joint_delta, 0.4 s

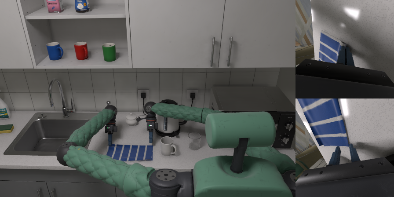R joints 86 -10 -93 59 110 -95 -21, 732 346 954, -42 0 -91, 91 0 -42, 28. L joints 78 65 -84 82 95 -113 -71, 720 613 933, -51 0 -86, 86 1 -51, 2. Torso joints 682. Camera -633 254 2027, 87 7 -49, 6 -100 -3

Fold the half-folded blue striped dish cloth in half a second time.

R543528457620399600579506 L500498500496502496498498
